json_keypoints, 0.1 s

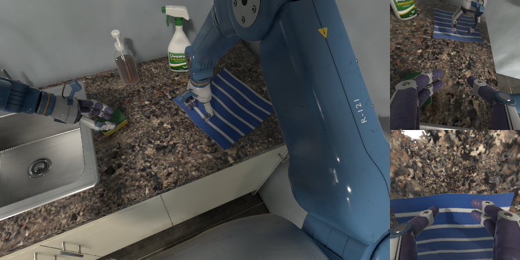R 585 -228 49, 2 0 -100, 96 30 2, 60, tips 0 -39 145, 12 38 146, -12 38 146. L 601 62 127, -6 -73 -68, -97 -11 21, 45, tips 0 31 145, 12 -30 146, -12 -30 146. Camera 147 -28 631, 52 -22 -82, -38 -92 1
{"right": {"points": [582.1, -227.1, 168.8, 546.5, -239.5, 48.1, 622.9, -215.9, 49.6], "thumb": [0.0, -39.0, 145.3], "index": [11.5, 38.0, 146.2], "middle": [-11.5, 38.0, 146.2]}, "left": {"points": [608.4, 149.8, 208.3, 569.8, 58.6, 133.2, 632.6, 65.8, 119.9], "thumb": [0.0, 31.2, 145.4], "index": [11.5, -30.5, 146.4], "middle": [-11.5, -30.5, 146.4]}}

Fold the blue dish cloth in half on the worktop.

{"right": {"points": [582.5, -226.6, 163.7, 546.7, -238.7, 43.0, 623.1, -215.0, 44.5], "thumb": [0.0, -39.3, 145.3], "index": [11.5, 38.3, 146.2], "middle": [-11.5, 38.3, 146.2]}, "left": {"points": [608.0, 149.3, 207.5, 569.5, 57.7, 132.8, 632.6, 64.8, 119.8], "thumb": [0.0, 31.5, 145.5], "index": [11.5, -30.9, 146.5], "middle": [-11.5, -30.9, 146.5]}}
